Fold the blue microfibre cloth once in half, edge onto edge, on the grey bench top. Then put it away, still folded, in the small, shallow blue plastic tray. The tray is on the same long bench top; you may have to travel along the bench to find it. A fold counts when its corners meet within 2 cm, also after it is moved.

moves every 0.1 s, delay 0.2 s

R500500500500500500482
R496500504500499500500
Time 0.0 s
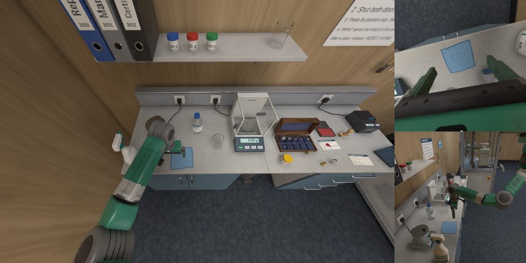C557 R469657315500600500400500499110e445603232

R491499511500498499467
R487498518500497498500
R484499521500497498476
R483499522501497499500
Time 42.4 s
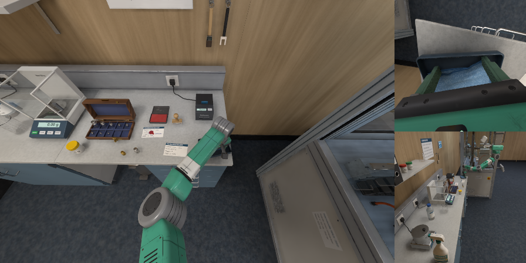C557 R526664325500600500408500460089e477604253

R496504498500502500505
R496504498499502500500
R496504498499502500500
hold
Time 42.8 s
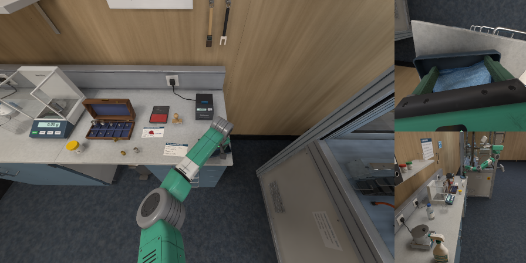C557 R524664325500600500407500463099e476604253

R498503498
R499500498
R499495498
R499486499
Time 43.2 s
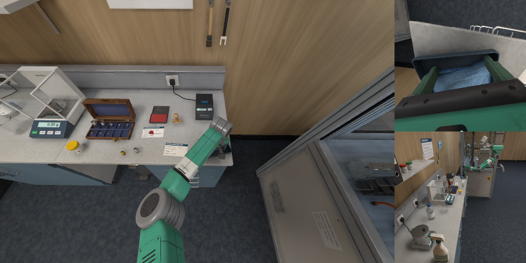C557 R524664325500600500407500464099e476604253

R500477501
R500471501e493489505
R500469501500500500505e493487506
R500466502
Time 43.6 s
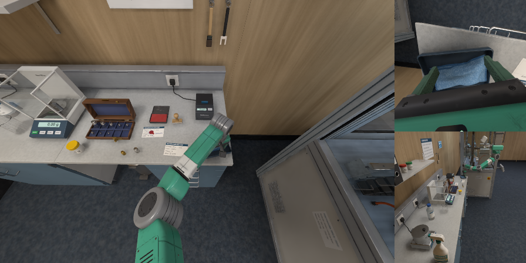C557 R524657325500600500407500464099e475602253

R501465503500500500506
R502467504
R502471504
R502482502
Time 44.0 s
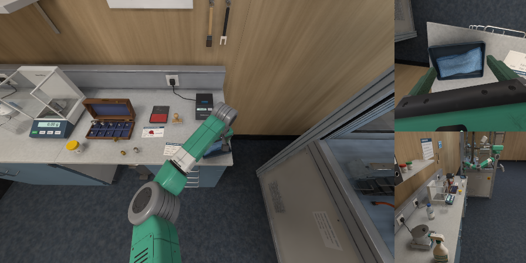C557 R524643326500600500407500464110e473597256

hold
hold
hold
hold
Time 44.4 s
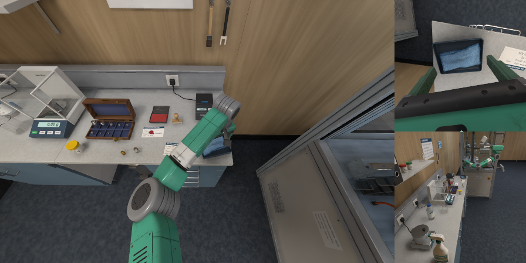C557 R524637326500600500407500464110e473594258

R499513499500500500497
R499526498500501500492
R499536495e499513492
R499538495500501499497
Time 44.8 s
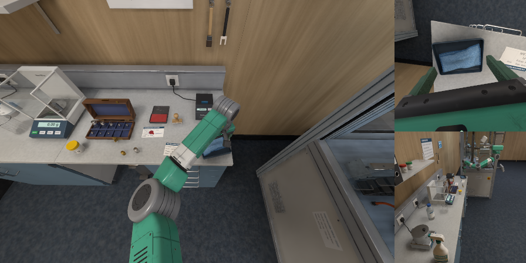C557 R524640326499600500407500464102e473594258

R498536496
R500532496500501500500
R500526498
R500520499500500500500
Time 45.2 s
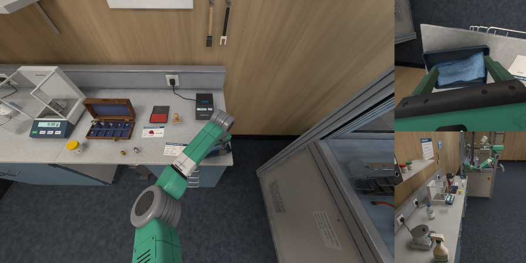C557 R524655324500600500406500465099e474600254

R500513499500498500500
R501508499500496500500
R501507499
R500506500
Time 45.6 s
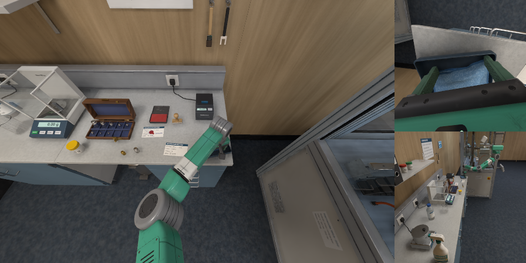C557 R524663324500600500407500464099e475604253

R499504501500502500500
R499504501500503500500
R499504501500504500500
R499504501500504500503
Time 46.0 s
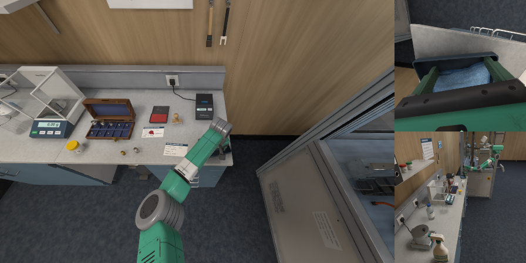C557 R524664324500600500407500464099e476605252

R498504501500504500503
R498504501500504500503
R499503500500503500497
hold
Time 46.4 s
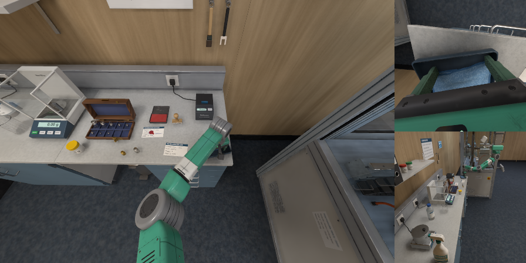C557 R524664325500600500405500469102e475604252

R499500499e498497502
R499495499
R499484499
R501474500500500500503
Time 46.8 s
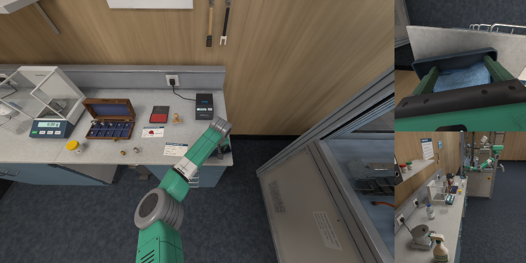C557 R523663325500600500404500471099e475603253

R501467500
R500464500499500500506
R500462499e494485507
R501461499500500500505e494484508
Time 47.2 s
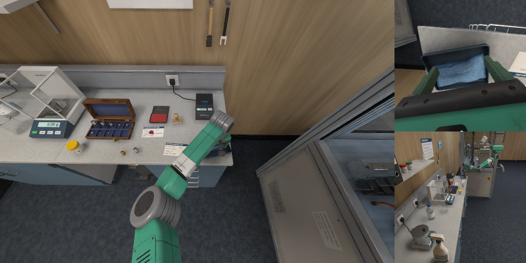C557 R523652325500600500404500471099e473601254

R500462498e495485507
R500467498e495483507
R500479499e496487505
Re498493503
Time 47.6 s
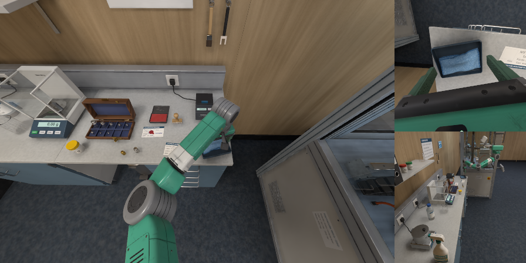C557 R524636324500600501404500471110e471595257

hold
hold
hold
hold
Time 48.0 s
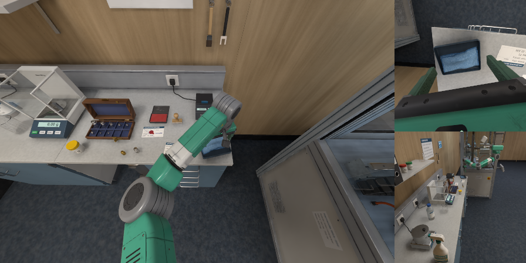C557 R524633324500600500404500471110e470591258

hold
hold
hold
hold
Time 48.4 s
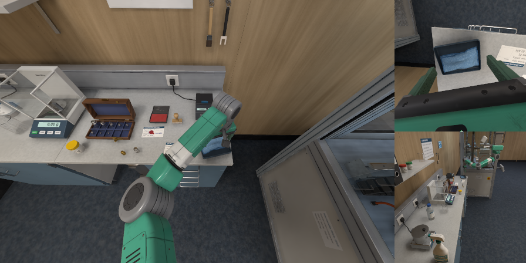C557 R524633324500600500404500471110e470591258

hold
hold
hold
hold
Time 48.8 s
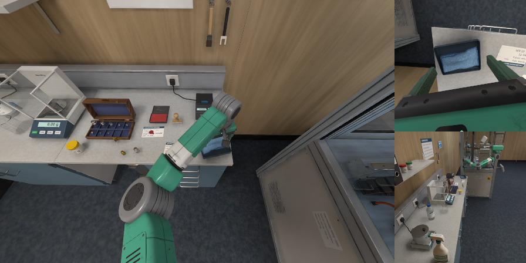C557 R524633324500600500404500471110e470591258

hold
hold
hold
hold
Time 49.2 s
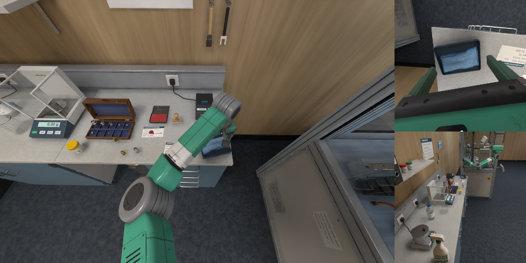C557 R524633324500600500404500471110e470591258

done
